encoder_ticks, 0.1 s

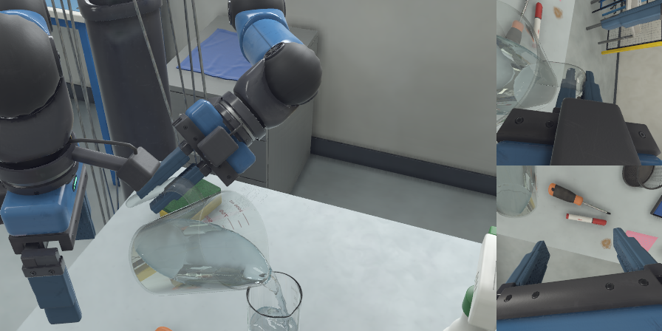R joints 0 49 65 0 -114 108, 684 -216 1143, 0 0 -100, 95 -31 0, 94. L joints -15 23 84 56 -78 -6, 581 -110 1114, 13 -88 -46, -47 -47 75, 14. Torso joints 819. Camera 1092 -190 1568, -72 29 -63, 38 92 -2
2048,2604,2788,2048,752,3274,94,1872,2304,3007,2684,1163,1981,14,819

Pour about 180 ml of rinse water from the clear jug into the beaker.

2048,2603,2792,2048,750,3274,94,1875,2305,3009,2690,1160,1984,0,819
